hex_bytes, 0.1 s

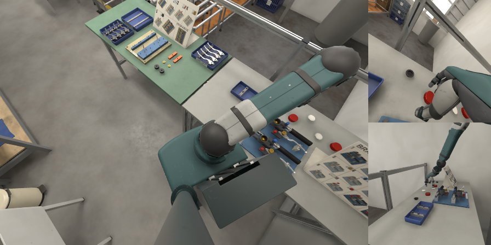R 643 794 430, 0 100 0, 88 0 47, 39, tips 16 10 125, 15 84 125, 6 43 74. Base. Head -25 68. Camera 934, 0 93 37, 100 0 0

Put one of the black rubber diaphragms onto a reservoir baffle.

8758E587C81A7F47DE976800800800800800800800800800800800800800800
